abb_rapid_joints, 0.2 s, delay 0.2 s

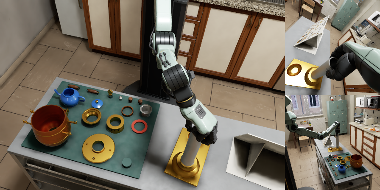R joints -21 54 65 28 -93 -43, 725 359 276, 0 0 -100, 32 95 0, 44, tips 20 24 149, 31 87 150, 8 87 150, -13 52 67. Torso joints 691. Base. Camera 1274 298 1093, -61 -18 -77, -33 94 4
MoveAbsJ [-20.6,53.6,65.0,28.0,-92.7,-42.8], vmax, fine, tool0;
g_MoveTo 44.3;
Set_thumb [20.1,23.5,148.5];
Set_index [30.9,87.1,149.7];
Set_middle [8.0,86.8,150.0];
Set_ring [-13.4,52.0,67.4];
Set_torso [691.0];
Set_base [0.0,0.0,0.0];

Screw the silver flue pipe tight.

MoveAbsJ [-22.7,49.7,73.4,18.5,-90.9,-26.3], vmax, fine, tool0;
g_MoveTo 29.3;
Set_thumb [20.6,34.9,146.9];
Set_index [30.0,80.4,148.5];
Set_middle [7.8,80.2,148.4];
Set_ring [-13.4,52.1,67.5];
Set_base [0.2,0.0,0.0];
